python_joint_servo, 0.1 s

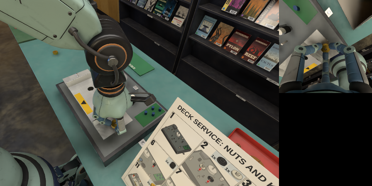R joints 20 -11 135 6 46 141, 258 -93 909, 0 0 -100, -97 -26 0, 20, tips 0 -19 145, 16 9 145, -15 9 145. Torso joints 155. Base. Camera 138 -286 1295, 49 45 -75, 72 -69 6
arm.servo_j([0.348, -0.191, 2.352, 0.098, 0.797, 2.467])
arm.gripper.move(0.020)
arm.move_thumb(0.000, -0.019, 0.145)
arm.move_index(0.016, 0.009, 0.145)
arm.move_middle(-0.015, 0.009, 0.145)
torso.move(0.155)
base.move(0.000, 0.000, 0.000)

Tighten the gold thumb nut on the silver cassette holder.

arm.servo_j([0.346, -0.191, 2.351, 0.098, 0.798, 2.469])
arm.gripper.move(0.025)
arm.move_thumb(0.000, -0.022, 0.145)
arm.move_index(0.018, 0.011, 0.145)
arm.move_middle(-0.017, 0.010, 0.145)
